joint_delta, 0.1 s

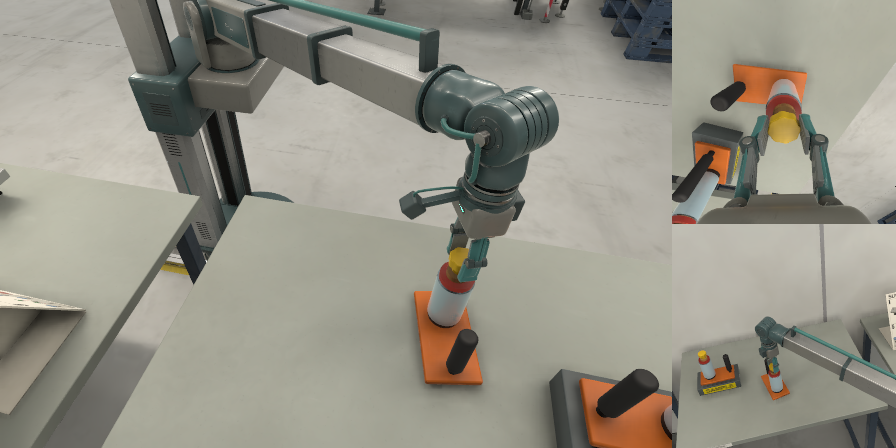R joints 45 100 234 238 0 -100 -65, 700 -649 170, 0 0 -100, -35 94 0, 38. Torso joints 599. Camera 603 -1052 644, -16 66 -73, 97 22 0

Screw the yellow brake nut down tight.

R500500500500499501865494
